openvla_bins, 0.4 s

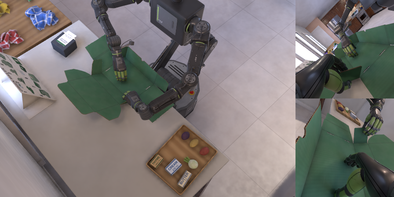R -158 -160 2065, -1 51 86, 28 83 -49, 85, tips 15 -5 124, 21 95 126, 4 94 124, -13 97 121, -28 97 106. L -94 9 1885, -27 19 94, 41 91 -7, 28, tips 15 -24 124, 21 -67 125, 4 -67 125, -12 -68 122, -28 -69 109. Base. Camera 2506, 1 -50 -87

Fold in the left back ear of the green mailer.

128 128 128 128 128 128 217 128 128 128 128 128 128 128 128 128 128 128 128 128 128 128 128 128 128 128 128 128 38 128 124 128 128 133 128 128 133 128 128 133 128 128 133 128 128 128 128
